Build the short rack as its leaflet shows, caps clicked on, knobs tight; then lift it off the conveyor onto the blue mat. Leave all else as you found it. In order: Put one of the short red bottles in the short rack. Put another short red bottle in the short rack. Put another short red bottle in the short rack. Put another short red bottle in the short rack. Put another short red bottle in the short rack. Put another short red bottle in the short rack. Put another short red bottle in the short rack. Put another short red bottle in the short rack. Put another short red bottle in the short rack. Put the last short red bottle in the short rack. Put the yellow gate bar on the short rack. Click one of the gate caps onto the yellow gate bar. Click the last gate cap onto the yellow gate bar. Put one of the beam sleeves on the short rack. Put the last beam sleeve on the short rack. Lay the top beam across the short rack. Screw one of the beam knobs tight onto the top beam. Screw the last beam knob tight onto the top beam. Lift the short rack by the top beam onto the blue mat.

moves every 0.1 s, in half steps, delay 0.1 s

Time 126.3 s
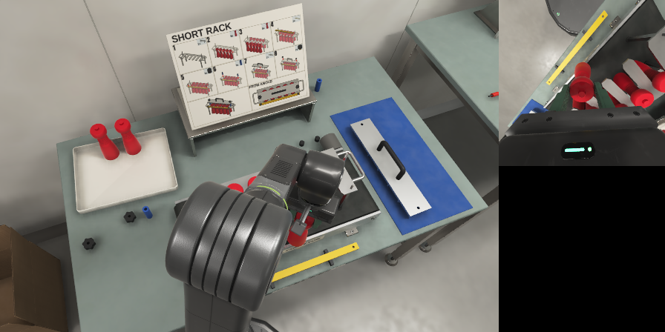C560 R535711329500600500407500537048e495587275

R498522498
R498516498
R498508498
hold
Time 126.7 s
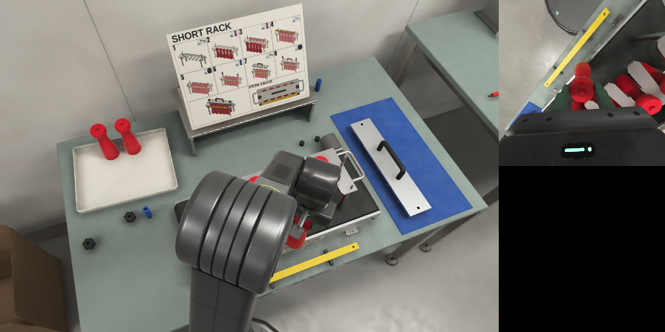C560 R535716329500600500407500537048e497589279

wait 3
R496500498
hold
R496498500
hold
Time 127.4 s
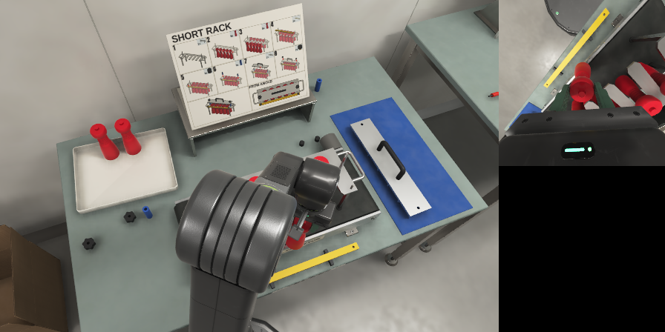C560 R534716329500600500407500537048e497589279

hold
hold
R493504505
R489506513
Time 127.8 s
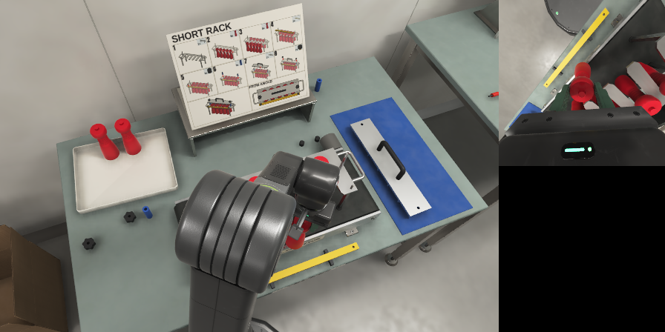C560 R534716329500600500407500537048e496589279

R486506523
R485502529
R482500534
R482498536
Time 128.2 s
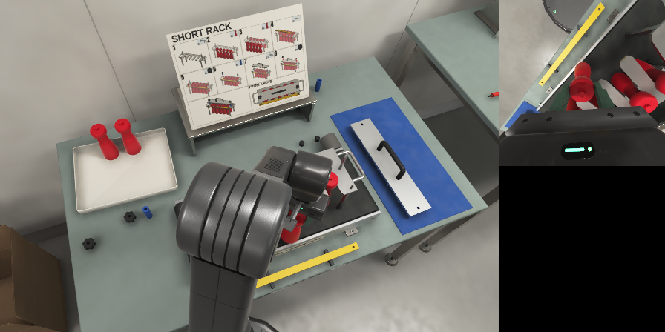C560 R531717335500600500407500537048e496590282

R484498537
R486496537
R484496535
R484498535
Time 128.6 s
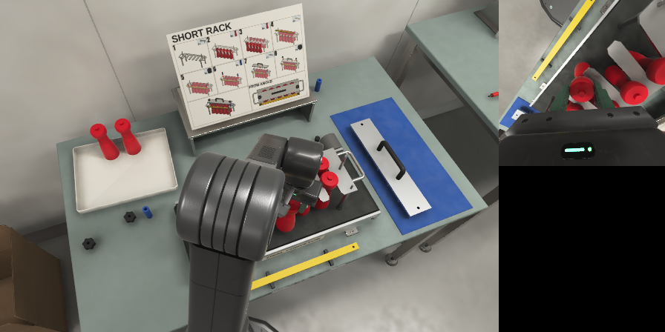C560 R528717343500600500407500537048e495592287

R487498529
R490498521
R493502511
R496508504
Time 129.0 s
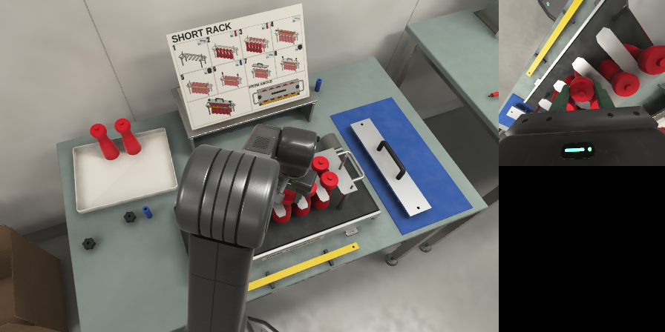C560 R526716349500600500407500537048e494593290

hold
hold
hold
R496498496500500500516
hold
